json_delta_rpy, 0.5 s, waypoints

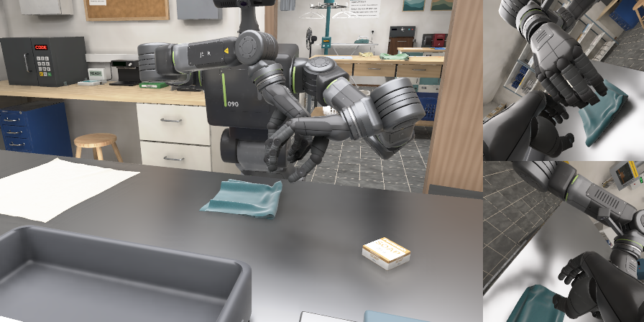R 514 205 94, 23 -17 -96, 9 98 -16, 27, tips 15 26 124, 21 67 126, 4 67 125, -13 68 121, -27 70 109. L 608 224 92, 25 -45 -86, 10 89 -44, 26, tips 15 -26 124, 21 -67 125, 4 -67 125, -12 -68 122, -28 -69 109. Camera 1257 343 340, -90 -28 -33, -29 96 -1

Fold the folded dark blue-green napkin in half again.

{"right": {"position": {"x": -1.1, "y": -0.5, "z": 3.3}, "rotation": {"roll": 0.8, "pitch": 0.4, "yaw": 0.0}, "thumb": {"thumb_x": -0.4, "thumb_y": -0.2, "thumb_z": 0.4}, "index": {"index_x": 0.0, "index_y": 0.3, "index_z": -0.2}, "middle": {"middle_x": -0.1, "middle_y": -0.4, "middle_z": 0.2}, "ring": {"ring_x": 0.2, "ring_y": 0.3, "ring_z": 0.1}, "little": {"little_x": 0.0, "little_y": 0.1, "little_z": 0.0}}, "left": {"position": {"x": -0.6, "y": 1.5, "z": 4.5}, "rotation": {"roll": 0.5, "pitch": 0.3, "yaw": 0.0}, "grip": 0.28, "thumb": {"thumb_x": 4.0, "thumb_y": -2.0, "thumb_z": 1.0}, "index": {"index_x": 0.0, "index_y": -5.0, "index_z": 1.0}, "middle": {"middle_x": 0.0, "middle_y": -0.2, "middle_z": -0.2}, "ring": {"ring_x": 0.0, "ring_y": -0.1, "ring_z": 0.0}, "little": {"little_x": -0.3, "little_y": -0.4, "little_z": 0.0}}}
